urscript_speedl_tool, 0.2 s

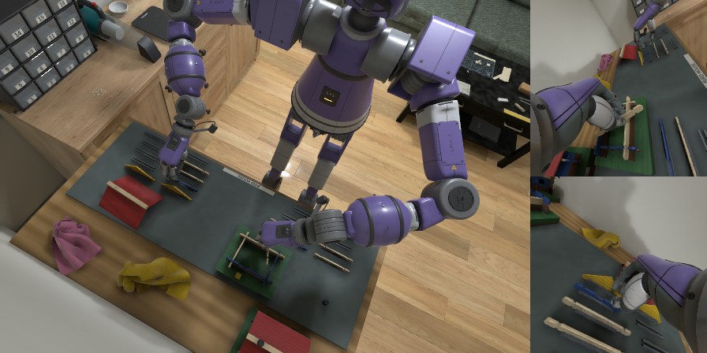R -195 905 472, -10 98 -19, -44 -21 -87, 13, tips 14 33 124, 23 61 126, 7 61 126, -10 41 66. L 103 846 247, -6 100 0, 100 6 -5, 0, tips 15 -41 124, 24 -54 125, 6 -55 125, -10 -43 56. Base. Camera 970, 9 88 46, 99 -11 0

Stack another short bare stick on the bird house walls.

speedl(in_tool([-0.008, -0.018, 0.068, 0.00, 0.00, 0.00]), a=5) # right
rq_move(223) # right
set_thumb([0.000, 0.000, 0.000]) # right
set_index([0.000, 0.000, 0.000]) # right
set_middle([0.000, 0.000, 0.000]) # right
set_ring([0.000, 0.000, 0.000]) # right
speedl(in_tool([-0.043, -0.193, 0.023, 0.00, 0.07, 0.99]), a=5) # left
rq_move(254) # left
set_thumb([0.000, 0.000, 0.000]) # left
set_index([0.000, 0.000, 0.000]) # left
set_middle([0.000, 0.000, 0.000]) # left
set_ring([0.000, 0.000, 0.000]) # left
set_base([0.000, 0.000, 0.00])
